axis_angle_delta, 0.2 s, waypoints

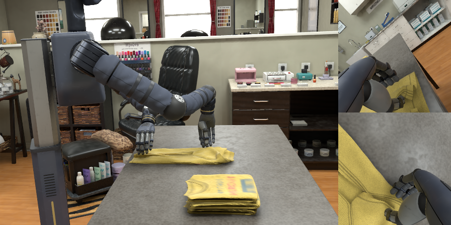R 545 -80 44, -9 -50 -86, 16 85 -51, 30, tips 15 24 124, 21 69 125, 4 70 125, -13 70 121, -28 72 110. L 265 -46 36, -17 -36 -92, 38 83 -40, 31, tips 15 -24 124, 21 -69 125, 4 -70 125, -12 -70 122, -28 -72 109. Base. Camera -47 -1482 543, 29 93 -23, 95 -30 -4

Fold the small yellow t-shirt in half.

right position: 0.2 0.5 0.5; rotation: 0.95 -0.30 0.00 1.8; gripper: 3.1; thumb: 0.0 0.0 0.0; index: 0.0 -0.1 0.0; middle: 0.1 0.1 0.0; ring: 0.0 0.0 0.0; little: 0.0 0.0 0.0
left position: 0.2 0.4 0.0; rotation: 0.92 -0.40 0.00 7.8; gripper: 3.1; thumb: 0.0 0.0 0.1; index: 0.0 0.0 0.0; middle: 0.0 0.0 0.0; ring: 0.0 0.0 0.0; little: 0.0 0.0 0.0
base: 0.0 0.0 0.0
